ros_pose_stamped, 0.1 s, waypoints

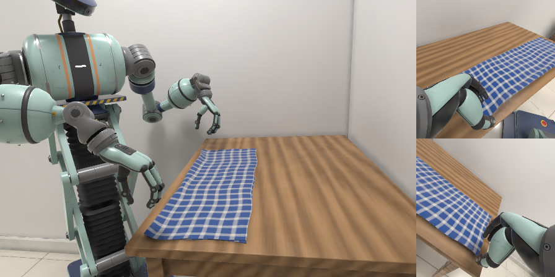R 577 -10 838, 4 -2 -100, 68 73 2, 40, tips 15 19 125, 21 74 125, 4 74 125, -12 75 122. L 160 429 855, -5 -52 -85, -80 -49 35, 40, tips 15 -19 124, 21 -75 125, 4 -74 125, -13 -75 122. Camera 1162 -198 1117, -81 53 -25, 56 83 -8
right_pose: {position: {x: 0.5769, y: -0.0102, z: 0.8378}, orientation: {x: 0.366, y: 0.930, z: 0.000, w: 0.021}}
right_gripper: {position: 0.0396}
right_thumb: {thumb_x: 0.0151, thumb_y: 0.0194, thumb_z: 0.1246}
right_index: {index_x: 0.0210, index_y: 0.0739, index_z: 0.1253}
right_middle: {middle_x: 0.0039, middle_y: 0.0740, middle_z: 0.1253}
right_ring: {ring_x: -0.0121, ring_y: 0.0750, ring_z: 0.1221}
left_pose: {position: {x: 0.1601, y: 0.4293, z: 0.8554}, orientation: {x: 0.857, y: -0.437, z: 0.101, w: 0.254}}
left_gripper: {position: 0.0401}
left_thumb: {thumb_x: 0.0151, thumb_y: -0.0192, thumb_z: 0.1243}
left_index: {index_x: 0.0211, index_y: -0.0746, index_z: 0.1249}
left_middle: {middle_x: 0.0039, middle_y: -0.0740, middle_z: 0.1251}
left_ring: {ring_x: -0.0127, ring_y: -0.0745, ring_z: 0.1217}

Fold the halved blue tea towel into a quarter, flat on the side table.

right_pose: {position: {x: 0.5686, y: -0.0020, z: 0.8404}, orientation: {x: 0.337, y: 0.941, z: -0.002, w: 0.024}}
right_gripper: {position: 0.0407}
right_thumb: {thumb_x: 0.0146, thumb_y: 0.0188, thumb_z: 0.1244}
right_index: {index_x: 0.0210, index_y: 0.0738, index_z: 0.1253}
right_middle: {middle_x: 0.0038, middle_y: 0.0740, middle_z: 0.1249}
right_ring: {ring_x: -0.0121, ring_y: 0.0751, ring_z: 0.1220}
left_pose: {position: {x: 0.1725, y: 0.4263, z: 0.8496}, orientation: {x: 0.846, y: -0.464, z: 0.105, w: 0.239}}
left_gripper: {position: 0.0404}
left_thumb: {thumb_x: 0.0152, thumb_y: -0.0182, thumb_z: 0.1248}
left_index: {index_x: 0.0211, index_y: -0.0745, index_z: 0.1249}
left_middle: {middle_x: 0.0041, middle_y: -0.0747, middle_z: 0.1255}
left_ring: {ring_x: -0.0125, ring_y: -0.0738, ring_z: 0.1216}
